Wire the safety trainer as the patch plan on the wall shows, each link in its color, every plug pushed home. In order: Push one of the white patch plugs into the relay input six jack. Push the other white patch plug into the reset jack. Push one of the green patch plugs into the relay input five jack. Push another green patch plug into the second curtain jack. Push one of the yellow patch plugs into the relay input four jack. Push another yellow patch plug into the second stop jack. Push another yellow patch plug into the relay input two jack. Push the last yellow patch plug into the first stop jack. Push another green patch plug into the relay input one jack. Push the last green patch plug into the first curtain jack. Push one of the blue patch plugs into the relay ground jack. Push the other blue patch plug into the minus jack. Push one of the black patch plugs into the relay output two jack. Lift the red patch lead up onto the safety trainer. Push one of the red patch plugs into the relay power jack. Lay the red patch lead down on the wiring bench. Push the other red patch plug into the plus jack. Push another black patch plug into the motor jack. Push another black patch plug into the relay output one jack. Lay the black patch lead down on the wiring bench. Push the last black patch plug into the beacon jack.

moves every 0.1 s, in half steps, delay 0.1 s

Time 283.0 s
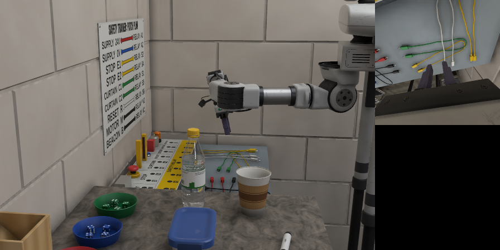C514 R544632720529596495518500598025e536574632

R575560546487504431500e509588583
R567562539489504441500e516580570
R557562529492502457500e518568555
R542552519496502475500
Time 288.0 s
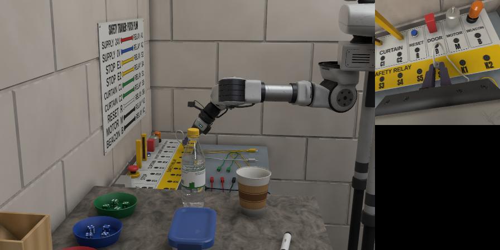C514 R496642719437578508513500599012e537570628

R502504501
hold
hold
R500502500
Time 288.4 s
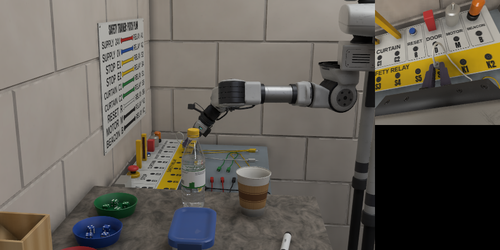C514 R496643720438578509514500599012e537571628

R499504502e500496504
R497506505
R498508504
R499510502
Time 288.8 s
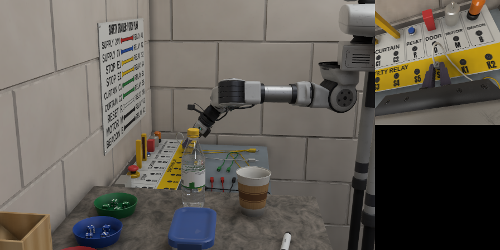C514 R496644720438578509514500599012e537571629

R500512500
R502512501
R502514501
R502516501
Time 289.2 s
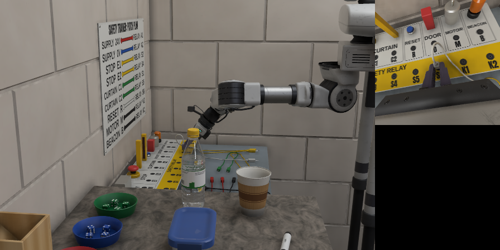C514 R495646720437577509514500599012e536572629

R502516501
R502516501
R502520501
R502524501
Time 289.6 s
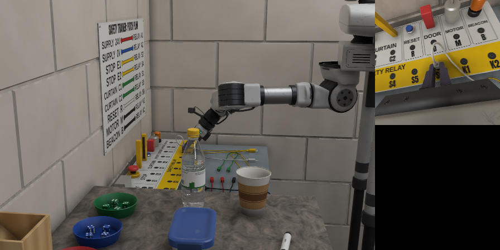C514 R495648720436577509513500599012e536574630

R500524500
R500526500e499506506
R500532500
R497504501500500500500
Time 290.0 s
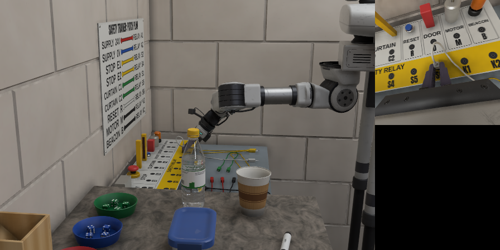C514 R495648720436576509513500599012e536574630

R499504502499500497500
hold
hold
hold
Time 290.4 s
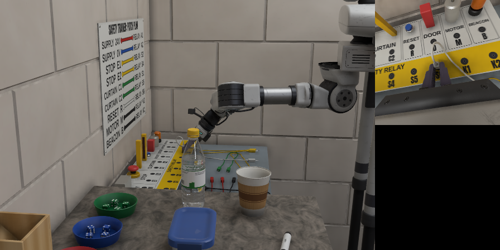C514 R495648720436577508513500599012e536574630

hold
R500502500500500500500
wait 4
R500500500
hold
hold
hold
R500500500500500500514
R500500500500500500513
hold
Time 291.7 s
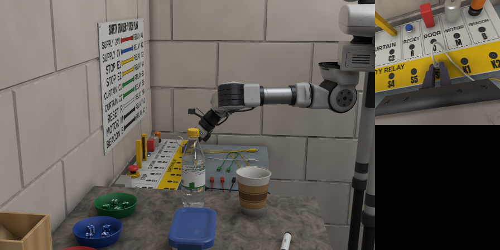C514 R495648720436577508513500599012e536574630

hold
hold
hold
R503496499
R513488498499500497500
